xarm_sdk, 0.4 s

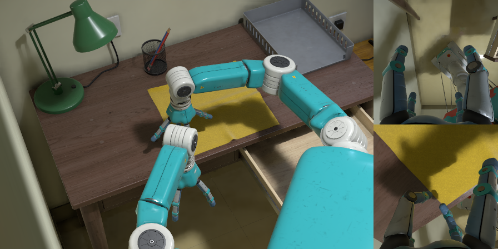R 545 -337 826, 8 -7 -99, -73 68 -11, 24, tips 0 -18 123, 96 0 109, 0 19 123, -92 0 112. L 415 -55 904, 0 0 -100, 0 -100 0, 126, tips 0 73 123, 73 0 123, 0 -73 123, -73 0 123. Camera -19 838 2197, 29 -63 -72, -93 -37 -6
right.set_servo_cartesian([545.4, -336.5, 826.4, -174.0, 0.0, -132.9])
right.set_gripper_position(162)
right.move_thumb(0.0, -18.3, 122.8)
right.move_index(96.2, 0.0, 108.6)
right.move_middle(0.0, 19.1, 122.8)
right.move_ring(-92.4, 0.0, 111.9)
left.set_servo_cartesian([415.2, -55.5, 904.1, -179.9, 0.2, 0.0])
left.set_gripper_position(850)
left.move_thumb(0.0, 72.7, 123.1)
left.move_index(72.8, 0.0, 123.1)
left.move_middle(0.0, -72.8, 123.1)
left.move_ring(-72.8, 0.0, 123.1)

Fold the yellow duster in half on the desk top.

right.set_servo_cartesian([515.2, -300.7, 800.4, -179.8, -0.6, -134.9])
right.set_gripper_position(161)
right.move_thumb(0.0, -18.5, 123.1)
right.move_index(95.6, 0.0, 108.9)
right.move_middle(0.0, 18.9, 122.7)
right.move_ring(-95.7, 0.0, 108.7)
left.set_servo_cartesian([415.5, -55.4, 904.0, -180.0, 0.1, 0.0])
